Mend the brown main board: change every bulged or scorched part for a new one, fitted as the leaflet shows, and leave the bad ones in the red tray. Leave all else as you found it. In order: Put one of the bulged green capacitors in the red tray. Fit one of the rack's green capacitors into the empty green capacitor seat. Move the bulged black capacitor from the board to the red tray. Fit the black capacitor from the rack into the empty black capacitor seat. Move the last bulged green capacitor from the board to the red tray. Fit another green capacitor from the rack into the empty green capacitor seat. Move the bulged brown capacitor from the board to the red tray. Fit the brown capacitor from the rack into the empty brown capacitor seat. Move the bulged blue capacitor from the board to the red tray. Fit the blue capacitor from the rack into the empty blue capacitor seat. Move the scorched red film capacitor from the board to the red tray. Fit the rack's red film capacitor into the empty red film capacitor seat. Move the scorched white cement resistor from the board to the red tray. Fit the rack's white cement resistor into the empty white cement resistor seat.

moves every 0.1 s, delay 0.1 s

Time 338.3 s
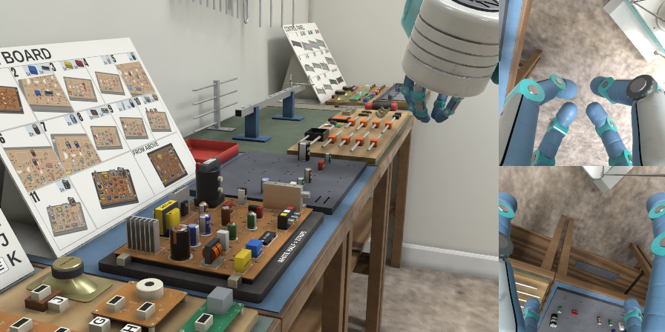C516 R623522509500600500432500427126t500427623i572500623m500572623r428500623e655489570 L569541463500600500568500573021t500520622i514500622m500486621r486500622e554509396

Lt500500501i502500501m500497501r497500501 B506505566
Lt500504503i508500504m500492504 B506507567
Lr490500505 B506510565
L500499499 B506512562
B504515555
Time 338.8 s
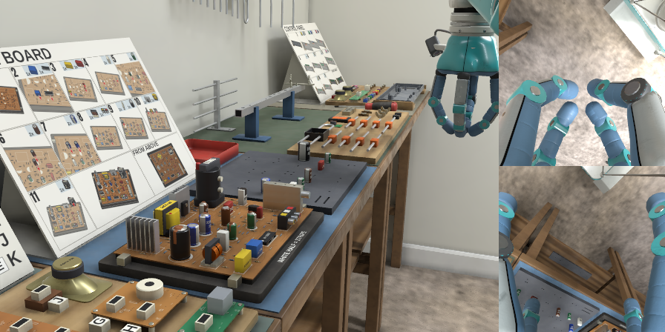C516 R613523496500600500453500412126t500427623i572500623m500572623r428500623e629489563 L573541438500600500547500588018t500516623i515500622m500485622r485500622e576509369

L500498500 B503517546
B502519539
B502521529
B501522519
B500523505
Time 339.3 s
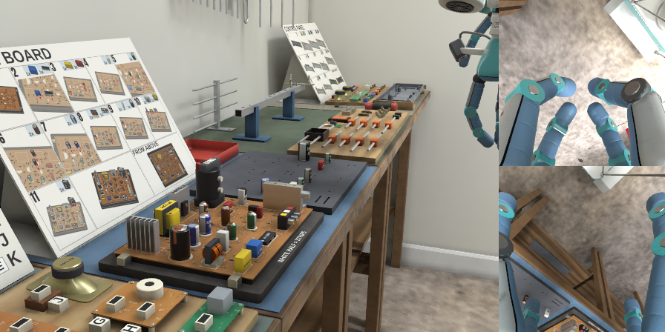C516 R608523486500600500470500405126t500427623i572500623m500572623r428500623e611489555 L579541422500600500530500595020t500517623i516500623m500484623r483500623e595509354

L501498501 B504523494
R501498500 B513523479
B523523453
R498499502 L497499502 B530521428
R499499503 B536519411
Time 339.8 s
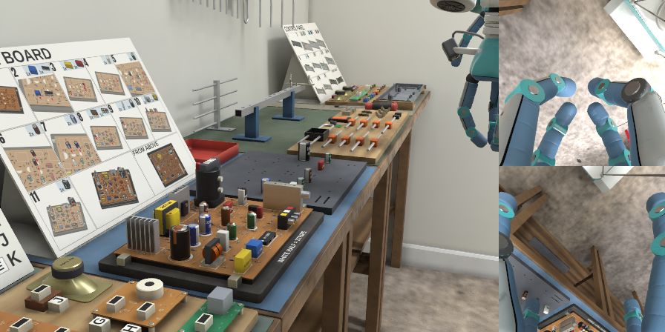C516 R603522488500600500470500405126t500427623i572500623m500572623r428500623e606489557 L574541424500600500530500595020t500517623i516500623m500484623r483500623e589509357

L500499501 B539516404
B540513402
B538511405
B534508414
B528506427
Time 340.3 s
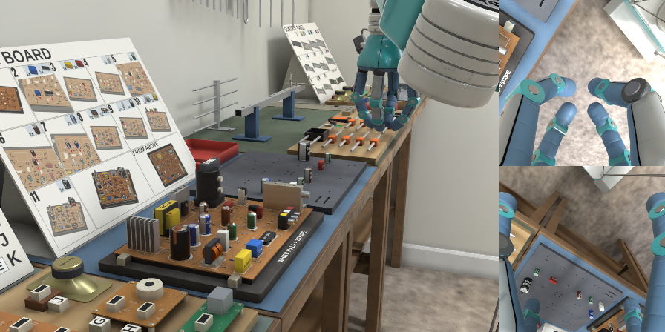C516 R589523511500600500448500415126t500427623i572500623m500572623r428500623e608489577 L545541456500600500552500585020t500517623i516500623m500484623r483500623e544509386

B520504443
L502498499 B510502464
hold
L503497496
hold
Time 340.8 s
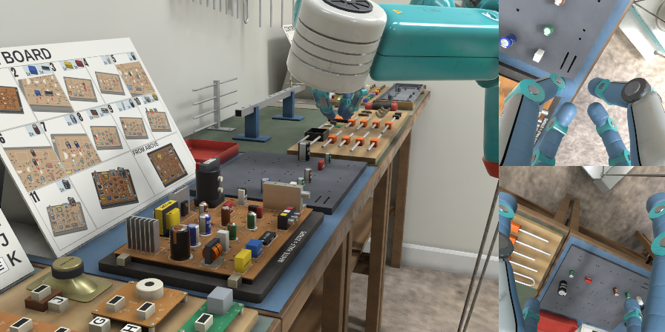C516 R585523524500600500436500423126t500427623i572500623m500572623r428500623e615489586 L534541475500600500564500577020t500517623i516500623m500484623r483500623e522509407

hold
R500499500
hold
hold
hold
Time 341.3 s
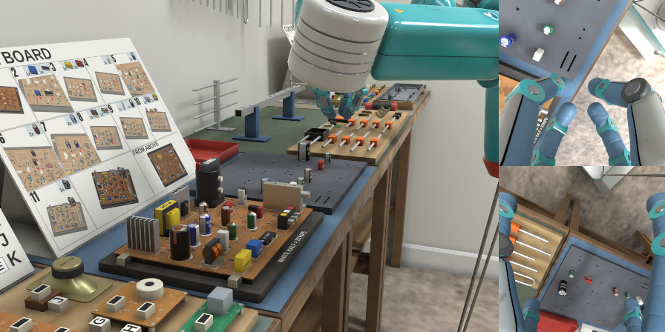C516 R585523524500600500436500423126t500427623i572500623m500572623r428500623e615489586 L534541475500600500564500577020t500517623i516500623m500484623r483500623e522509407

B500500500
L500499499
L499499499499498500500e500497498
L496500498498496500500e501491496
L492501496498493500500e504487495
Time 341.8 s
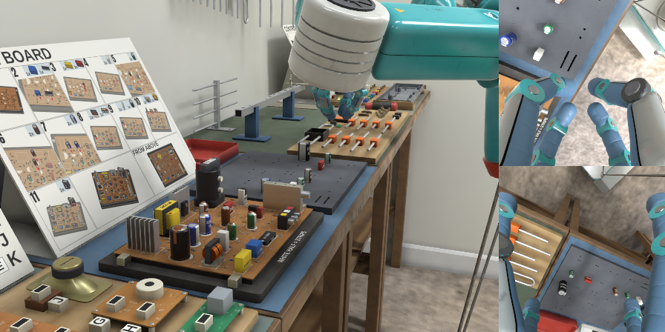C516 R585523524500600500436500423126t500427623i572500623m500572623r428500623e615490586 L534542475500600499563501577020t500517623i516500623m500484623r483500623e522509407

L488501493497490500500e506482492
L485503489497487500500e509479490
L481503487497484500500e512475485
L478503482497481500500e514475486
L476503477498479501500e517476484
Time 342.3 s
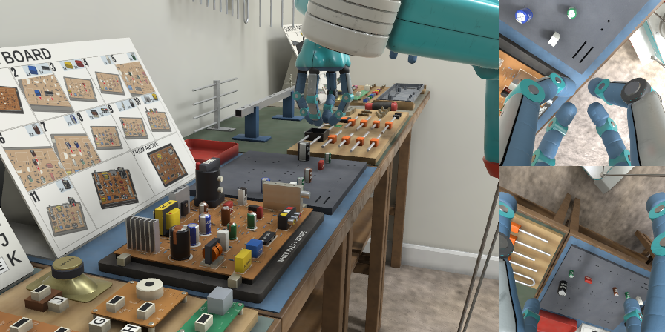C516 R585523524500600500436500423126t500427623i572500623m500572623r428500623e615489586 L526544471501600494546505589020t500517623i516500623m500484623r483500623e526498402

L474504473499477502500e520478481
L474503469500476502500e523478480
L475503465501476502500
L477502463502476502500
L481504462503478502500
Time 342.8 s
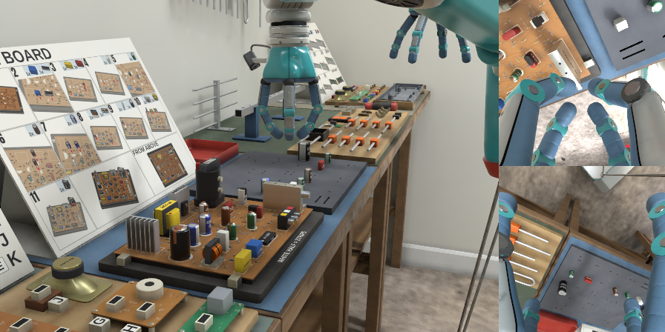C516 R585523524500600500436500423126t500427623i572500623m500572623r428500623e615489586 L512546455502600493504507600020t500517623i516500623m500484623r483500623e538487392

L484503465503480502500e523492483
L488502469502483502500e519497486
L491502475502486502500e515499489
L495502481502490501500e512499492
L497500489501495501500
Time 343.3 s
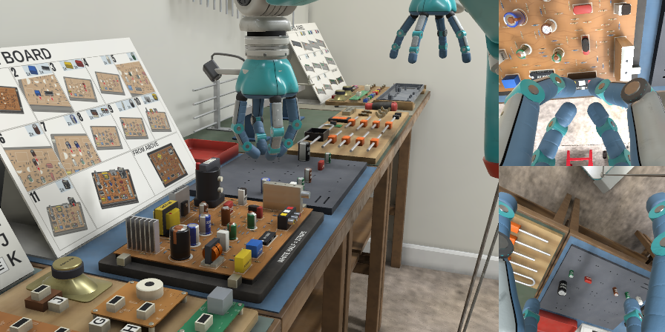C516 R585523524500600500436500423126t500427623i572500623m500572623r428500623e615489586 L504549438501600499468501595020t500517623i516500623m500484623r483500623e549483383

L500499496500498500500
hold
hold
hold
L496500494500496500500
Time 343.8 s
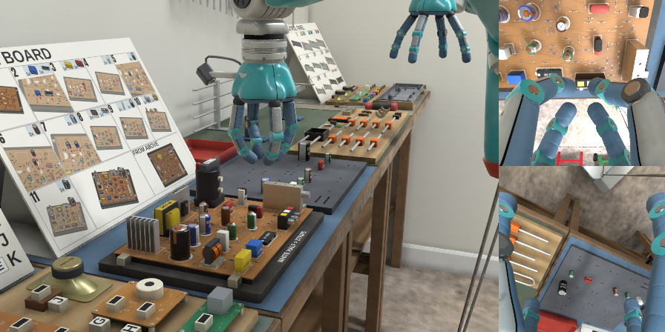C516 R585523524500600500436500423126t500427623i572500623m500572623r428500623e615489586 L503549435500600500463500593020t500517623i516500623m500484623r483500623e551483382

L492504489500492500500
L492515489500492500500
L495525492500494500500
L497525496
L499519498500499501500
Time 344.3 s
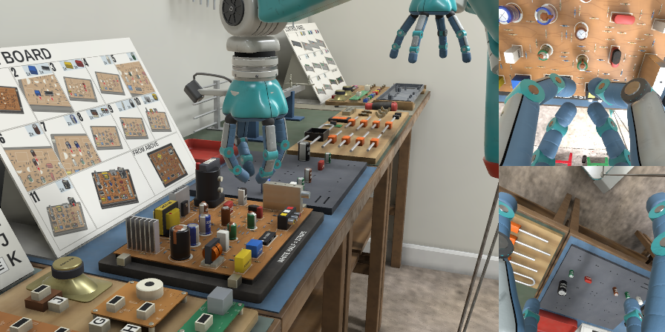C516 R585523524500600500436500423126t500427623i572500623m500572623r428500623e615489586 L500556431501600500453500589020t500517623i516500623m500484623r483500623e550483383

L500509499
hold
hold
L500507503
L499516505500501500500
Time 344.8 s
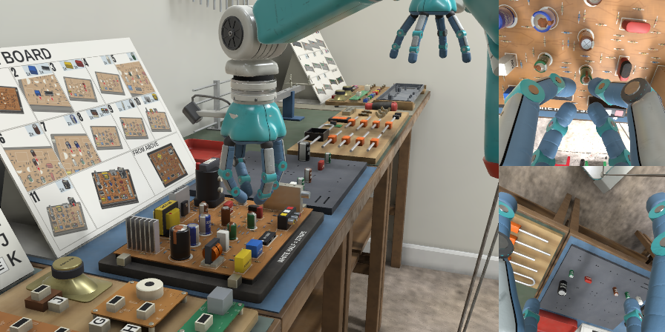C516 R585523524500600500436500423126t500427623i572500623m500572623r428500623e615489586 L499562430500600500453500588020t500517623i516500623m500484623r483500623e549484383

L499520503
L500518500
L500509499
L500502500
hold
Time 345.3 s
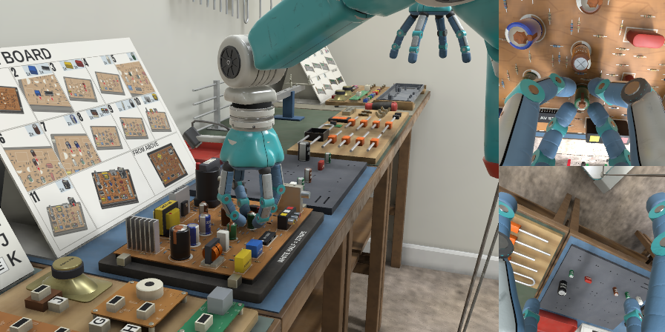C516 R585523524500600500436500423126t500427623i572500623m500572623r428500623e615489586 L499571432500600500453500588020t500517623i516500623m500484623r483500623e545486385

hold
Lt500495500i496500500m500504500r504500500
Lm500505500r505500500
Lt500495500i495500500m500505500r505500500
Lt500495500i495500500m500505500r506500500
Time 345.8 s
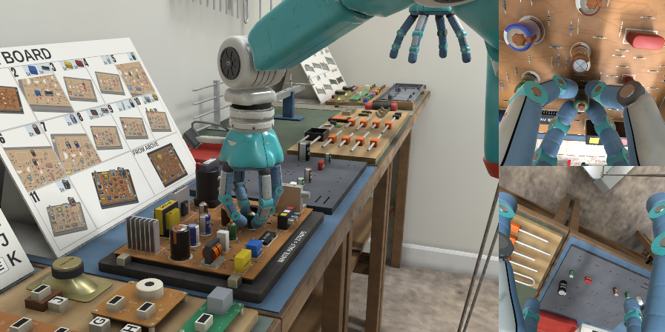C516 R585523524500600500436500423126t500427623i572500623m500572623r428500623e615489586 L499571432500600500453500589012t500512623i513500623m500487623r486500623e545486385

Lt500495500i495500500m500503500r506500500
Lt500498499i498500499m500503499r503500499
Lt500491494i486500492m500515491r514500491
Lt500483488i476500483m500525482r524500482
L501497499t500478484i470500476m500531476r530500476
L501494500t500479485i471500477m500529477
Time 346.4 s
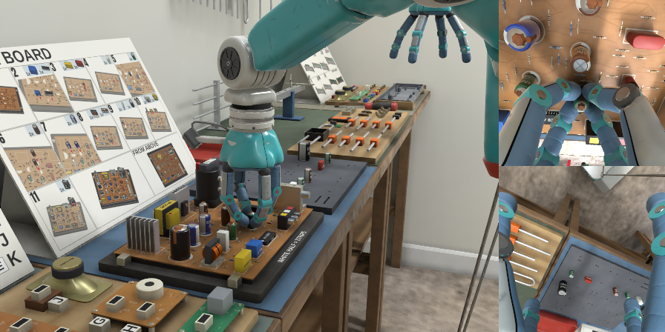C516 R585523524500600500436500423126t500427623i572500623m500572623r428500623e615489586 L499571432500600500453500589007t500510623i510500623m500489623r490500623e545486385

L500490500
L500485500t500480486i472500478
L501483499
L501484499
L500484500
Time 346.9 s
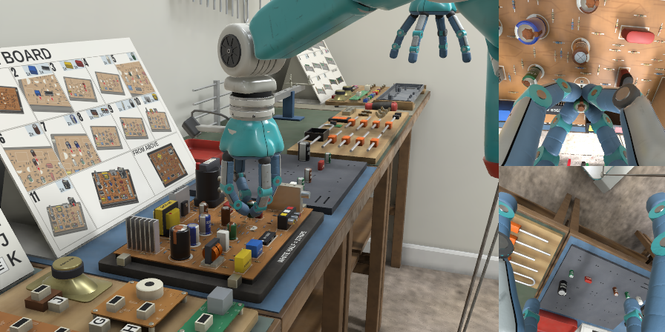C516 R585523524500600500436500423126t500427623i572500623m500572623r428500623e615489586 L499567432500600500453500589006t500509622i510500622m500490622r490500623e546485384

L501489500
hold
hold
hold
L500487502500501500500t500482488i475500481m500526481r526500481
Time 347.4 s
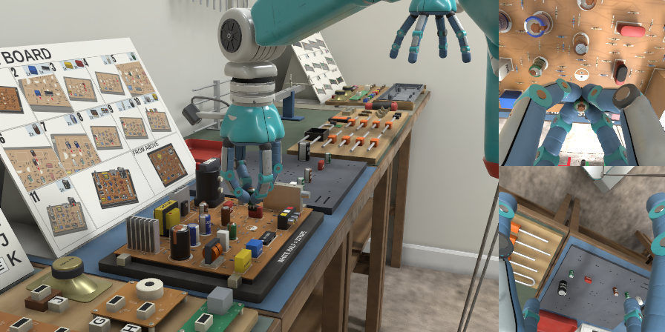C516 R585523524500600500436500423126t500427623i572500623m500572623r428500623e615489586 L499563432500600500453500588006t500509622i510500622m500490622r490500623e548484384

L498476506500502500500t500484489i477500483m500524483r524500483
L493471518501505501500t500485490i478500485m500523485r522500484
L489471531502510502500t500486491i479500486m500521486r521500486
R500499500 L486479541502513503500i480500487m500521487
L484488547502514504500t500486492i481500488m500520487r520500487
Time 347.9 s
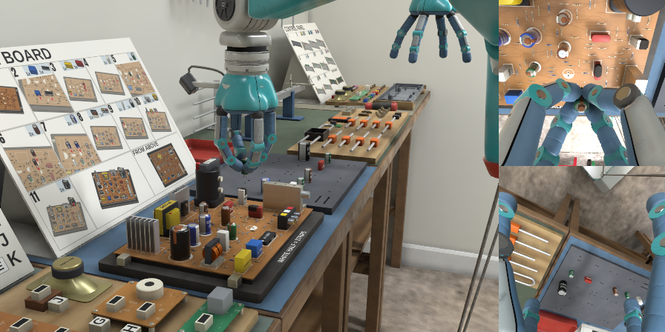C516 R585523524500600500436500423126t500427623i572500623m500572623r428500623e615489586 L496552440498600501461498592006t500509623i510500622m500490623r490500623e545485386

L483494548502515505500t500487492m500520488
L484497548502515505500m500519488r519500488e472507530
L485498548501515505500e474505532
L484497549501516505500i482500488
L484499548501516505500
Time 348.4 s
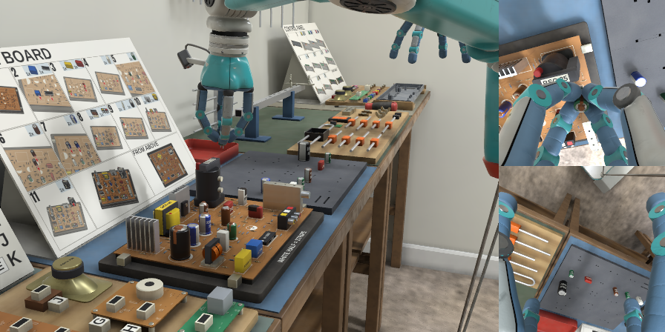C516 R585523524500600500436500423126t500427623i572500623m500572623r428500623e615489586 L487549466491599506489493599007t500510623i510500622m500490623r490500623e529489401

L483499548501515505500
L484498549501515505500
L485497549501515506500
L484498548501515506500
L483499548501515506500
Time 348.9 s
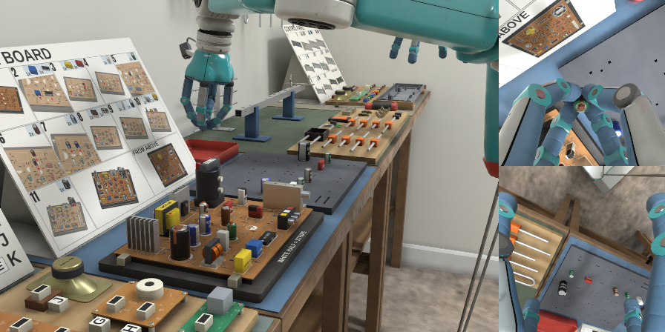C516 R585523524500600500436500423126t500427623i572500623m500572623r428500623e615489586 L477549494485598511519492598007t500510623i510500622m500490623r490500623e518495423

L484499549500515506500e493504547
L484498549500515506500
L484500548500515507500
L484505546500514507500
L485516543499513506500
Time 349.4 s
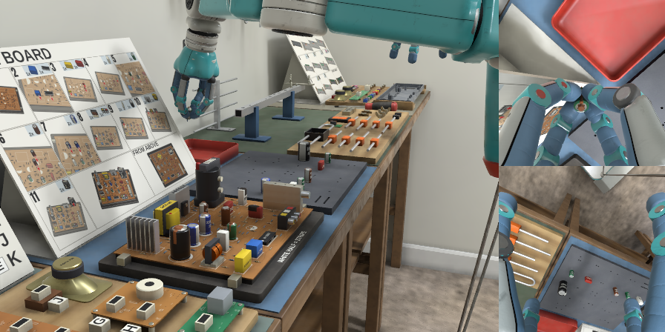C516 R585523524500600500436500423126t500427623i572500623m500572623r428500623e615489586 L468550521478596516547496588007t500510623i510500622m500490623r490500623e515498449

L488527536499511505500
L494538521500506504500
L498543507
L500538500
L501528500500501500500
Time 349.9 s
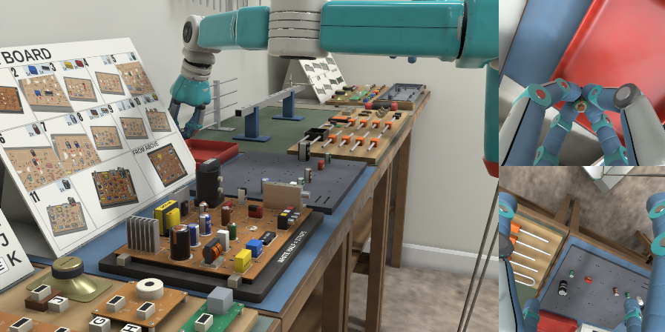C516 R585523524500600500436500423126t500427623i572500623m500572623r428500623e615489586 L462566537474595518560501580007t500510623i510500622m500490623r490500623e517509467

L501514500
hold
hold
Lt500490495i486500492m501515492r514500492
L500497499t500497499i495500498m500505498r505500498
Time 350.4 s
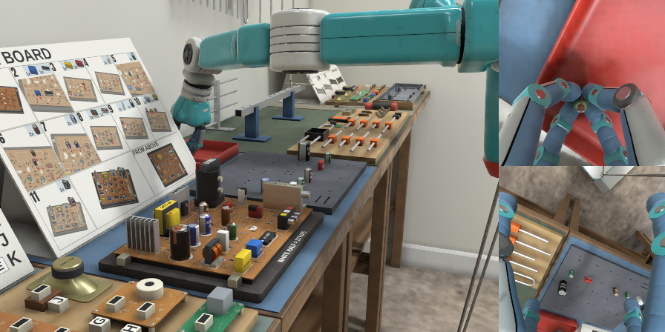C516 R585523524500600500436500423126t500427623i572500623m500572623r428500623e615489586 L462574537474595519561501579007t500510623i510500622m500490623r490500623e518513468

Lt500501500i501500500m500499500r499500500
Lt500502500i502500500m500498500r498500500
L501497500t500503499i503500499m500497499r497500499
L501494500t500504499i504500499m500496499r496500499
L501487499t500506500i506500500m500494500r493500500
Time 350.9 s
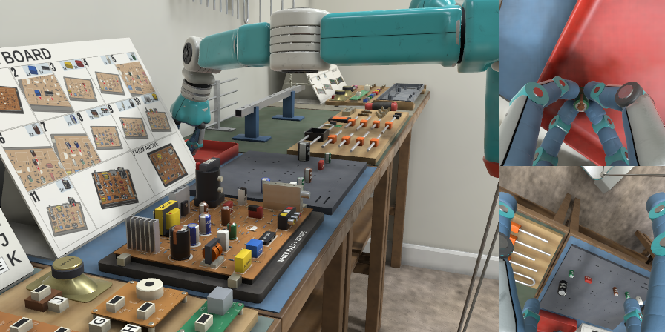C516 R585523524500600500436500423126t500427623i572500623m500572623r428500623e615489586 L462574537474595519561501579012t500512623i513500623m500487623r488500623e518513468

L503480497
L512478489499502499500t500504501
L523481478497505498500t500502500
L532486470495507497500
L538492466494507496500
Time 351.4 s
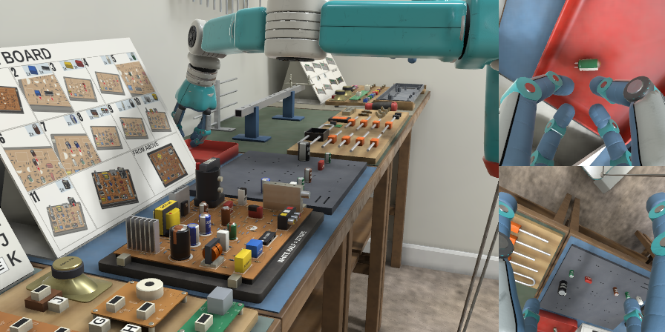C516 R585523524500600500436500423126t500427623i572500623m500572623r428500623e615489586 L467565532476595518564502577024t500519623i519500623m500481623r481500623e515507459

L540496464494508496500
L539497464495508496500
L539497464495508495500
L539497464495508495500
L539497464495508495500e506488467
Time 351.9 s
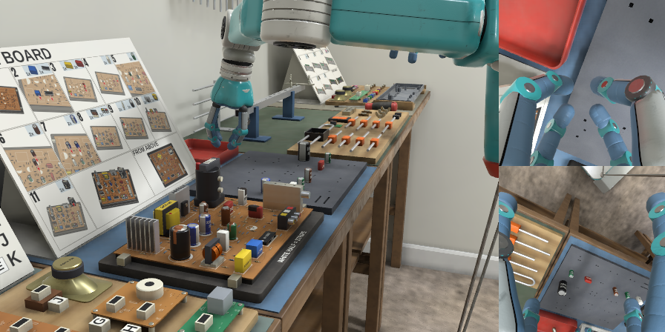C516 R585523524500600500436500423126t500427623i572500623m500572623r428500623e615489586 L488563513484598511574504567025t500519623i519500623m500481623r481500623e514501437

L539496464495508495500
L539495465495508494500
L539496465495509494500
L538498466496508495500
L535500468496507495500
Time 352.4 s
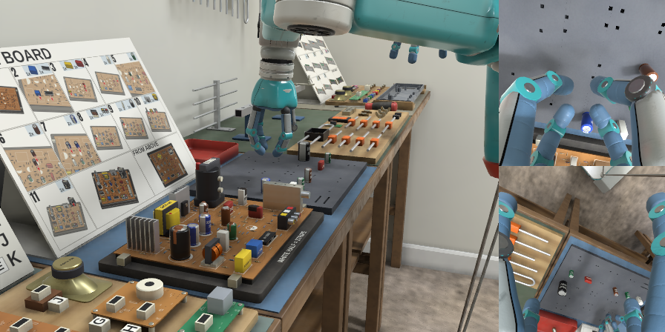C516 R585523524500600500436500423126t500427623i572500623m500572623r428500623e615490586 L510562493495600504584503554025t500519623i519500623m500481623r481500623e519496420

L524506478497505496500
L512511488499503498500
L505508495
hold
hold
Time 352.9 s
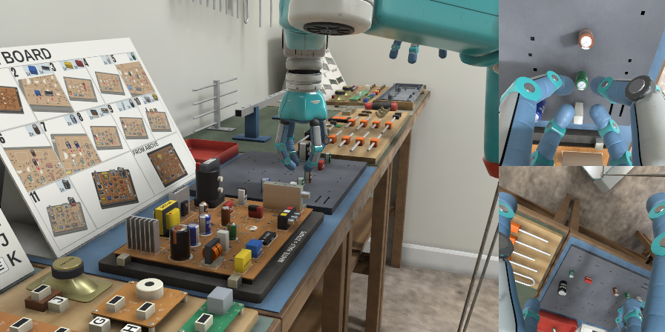C516 R585523524500600500436500423126t500427623i572500623m500572623r428500623e615490586 L521566483500600500589500547025t500519623i519500623m500481623r481500623e522495412

hold
L500506500
L500513501
L500516500
L500514500
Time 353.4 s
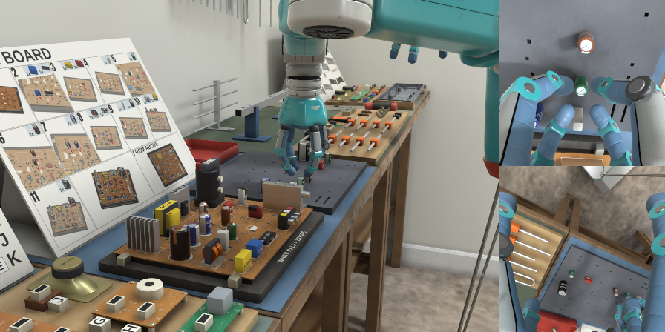C516 R585523524500600500436500423126t500427623i572500623m500572623r428500623e615489586 L521569483500600500588500547025t500519623i519500623m500481623r481500623e521497413

L501507499
L501501499
hold
hold
Lt500496500i497500500m500504500r504500500
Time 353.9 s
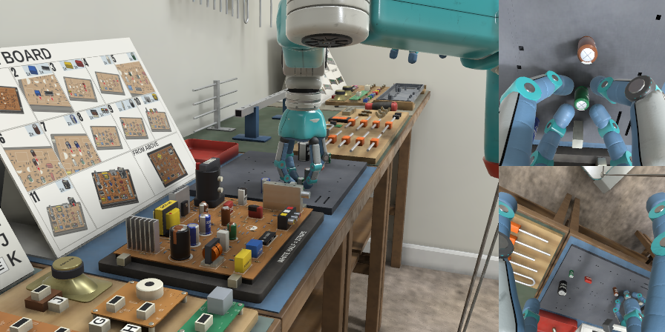C516 R585523524500600500436500423126t500427623i572500623m500572623r428500623e615489586 L521573483500600500588500547025t500519623i519500623m500481623r481500623e520499413

Li496500500m500505500r505500500
Lt500496500m500505500r505500500
Lt500496500i496500500m500505500r505500500
Lt500496500i496500500m500505500r505500500
Lt500496500i496500500m500505500r505500500
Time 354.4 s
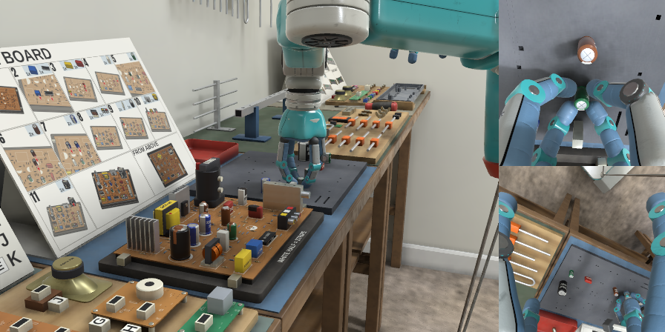C516 R585523524500600500436500423126t500427623i572500623m500572623r428500623e615489586 L521573483500600500588500547015t500514623i515500623m500486623r486500623e520499413

Lt500496500i496500500m500506500r505500500
Lt500501500i495500500m500501499r501500499
L500497500t500497498i497500498m500505497r505500497
L500493500t500492496i490500494m500513493r513500493
L500488500t500489494i487500491m500516491r516500491
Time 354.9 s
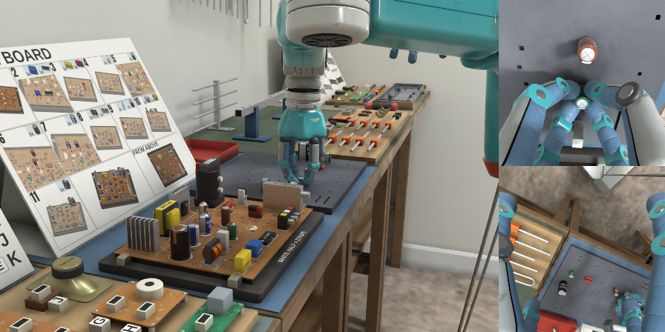C516 R585523524500600500436500423126t500427623i572500623m500572623r428500623e615489586 L521573483500600500588500547010t500512623i512500624m500489624r489500624e520499413

L501484499t500490495i487500493r515500492e502492500
L501484499r514500492e502491500
L501489499
hold
L500498500
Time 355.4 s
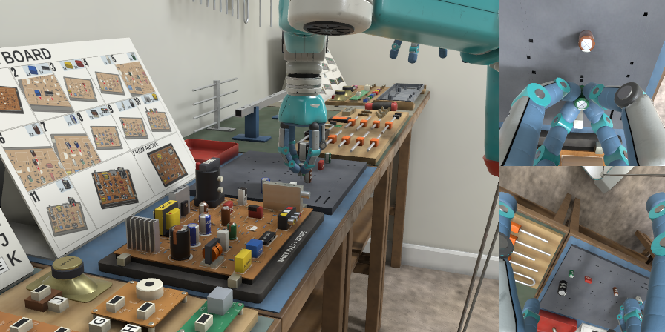C516 R585523524500600500436500423126t500427623i572500623m500572623r428500623e615489586 L521567483500600500588500547007t500511623i511500622m500490623r490500623e521495412

hold
hold
hold
L499488496500498500500
L497478492500494500500
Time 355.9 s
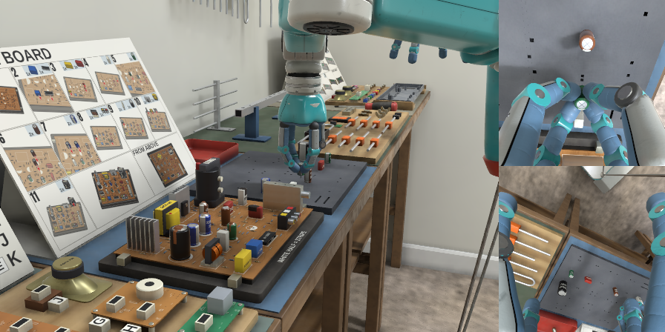C516 R585523524500600500436500423126t500427623i572500623m500572623r428500623e615489586 L521567483500600500588500547007t500511623i511500622m500490623r490500623e521495413

L493476480500484500500
L488479468500473500500
L483486458499465500500
L480493453499460499500
L479497450500457499500
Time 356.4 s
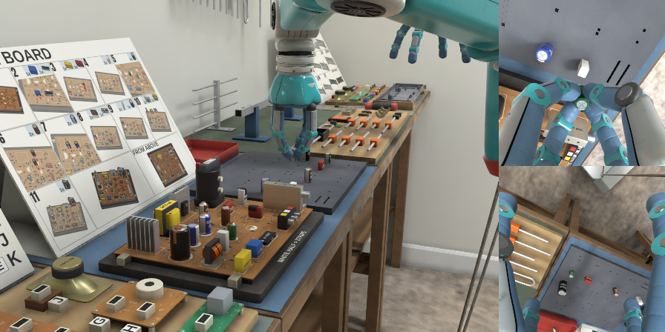C516 R585523524500600500436500423126t500427623i572500623m500572623r428500623e615489586 L515557470500600500565500576007t500511623i511500622m500490623r490500623e529489400

L479498449500456500500
L480499449499457501500
L480500451499458500500
L482504455499462500500e518498487
L485509462499469500500
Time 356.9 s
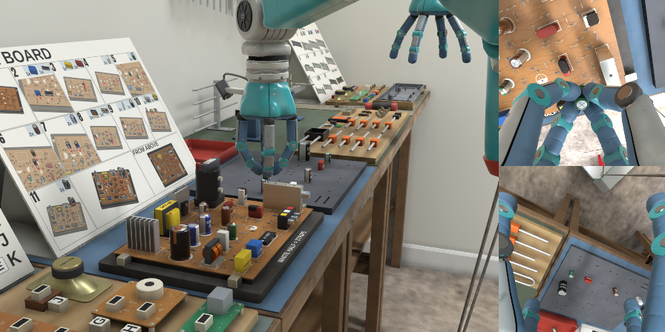C516 R585523524500600500436500423126t500427623i572500623m500572623r428500623e615489587 L503557442501600500488500599007t500511623i511500622m500490623r490500623e544485386

L491515478499482500500
L497520492500493500500
L500519499
L501514499
L501506500
